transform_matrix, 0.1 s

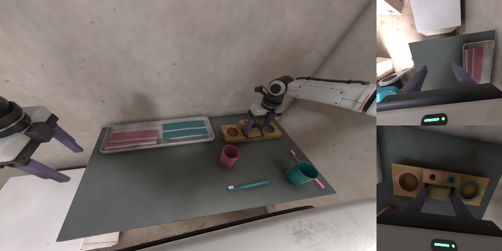R 485 -418 41, 0 0 -100, -4 -100 0, 71. L 371 299 193, 0 0 -100, 100 -4 0, 81. Base. Head -11 49. Camera 147 -14 545, 65 -12 -75, -18 -98 0
right matrix: 0.999 -0.041 -0.002 0.485 -0.041 -0.999 -0.002 -0.418 -0.002 0.002 -1.000 0.041; gripper: 0.071
left matrix: 0.041 0.999 0.003 0.371 0.999 -0.041 -0.001 0.299 -0.001 0.003 -1.000 0.193; gripper: 0.081
base: 0.000 0.000 0.000
head: -0.184 0.850

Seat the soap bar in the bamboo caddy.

right matrix: 0.999 -0.044 0.000 0.486 -0.044 -0.999 -0.002 -0.417 0.000 0.002 -1.000 0.038; gripper: 0.068
